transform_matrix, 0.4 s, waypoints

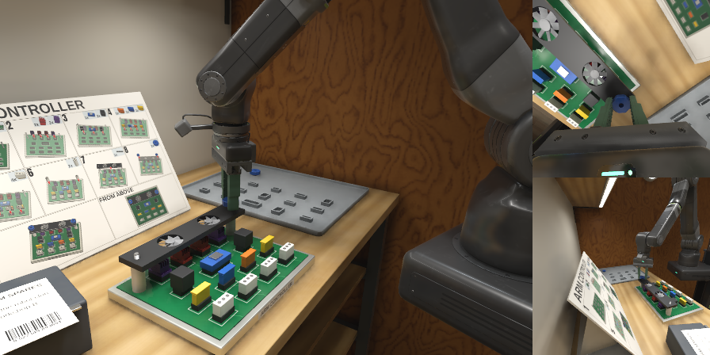R 473 245 92, 0 0 -100, 95 -31 0, 29. Base. Camera -105 638 375, 73 -61 -32, -63 -78 4
matrix: 0.308 0.951 -0.001 0.473 0.951 -0.308 0.002 0.245 0.002 -0.002 -1.000 0.092; gripper: 0.029
base: 0.000 0.000 0.000

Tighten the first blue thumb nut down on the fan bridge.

matrix: 0.920 0.392 0.000 0.472 0.392 -0.920 0.001 0.244 0.001 -0.001 -1.000 0.091; gripper: 0.000
